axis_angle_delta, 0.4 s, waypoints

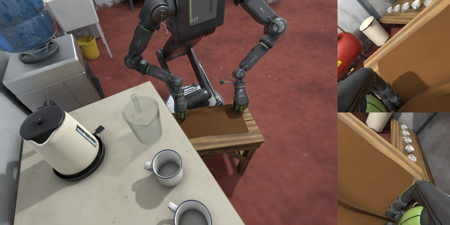R 250 -220 496, 1 1 -100, 92 -39 0, 5, tips 15 32 125, 21 51 125, 4 54 125, -12 47 122, -28 52 109. L 377 87 495, 2 0 -100, -93 38 -1, 20, tips 15 -15 124, 21 -50 125, 4 -50 125, -12 -50 122, -28 -52 109. Camera 898 -523 1375, -62 20 -76, 43 90 -12

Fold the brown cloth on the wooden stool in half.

right position: 0.0 -0.1 -0.2; rotation: -0.93 0.28 -0.23 0.2; gripper: 0.0; thumb: 0.1 1.4 -0.3; index: 0.0 -0.7 -0.2; middle: 0.0 -0.7 -0.1; ring: 0.0 0.0 0.0; little: 0.0 -0.2 0.0
left position: -0.1 0.2 -0.3; rotation: 0.88 0.40 0.27 0.2; gripper: 0.0; thumb: 0.4 -4.3 -1.3; index: -0.3 1.9 -0.9; middle: 0.0 1.0 -0.5; ring: 0.0 0.3 0.0; little: 0.1 0.3 0.0
